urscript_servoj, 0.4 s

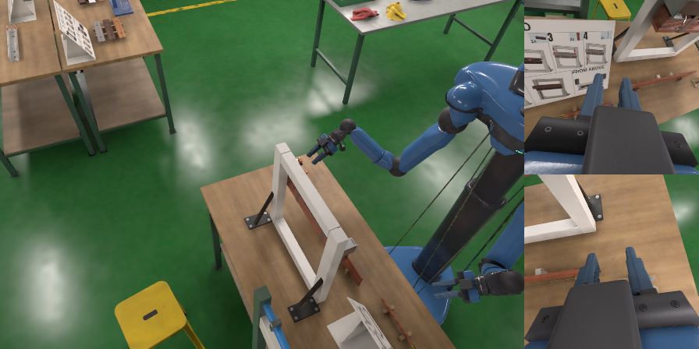R joints 53 13 113 32 -88 -36, 484 -557 1121, 74 -10 -67, -13 -99 1, 40. L joints 23 18 129 49 -104 -18, 551 235 1245, 65 -52 -55, -52 -84 17, 25. Torso joints 793. Base. Camera 1383 372 2521, -35 -53 -77, -85 52 3
servoj([0.9283, 0.2346, 1.9654, 0.5612, -1.5404, -0.6272]) # right
rq_move(147) # right
servoj([0.3944, 0.3113, 2.2473, 0.8531, -1.8074, -0.3113]) # left
rq_move(187) # left
set_torso([0.793])
set_base([0.000, 0.000, 0.0000])

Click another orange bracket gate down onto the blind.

servoj([1.0759, 0.1640, 1.7865, 0.6478, -1.4114, -0.8674]) # right
servoj([0.3939, 0.3110, 2.2477, 0.8523, -1.8072, -0.3111]) # left
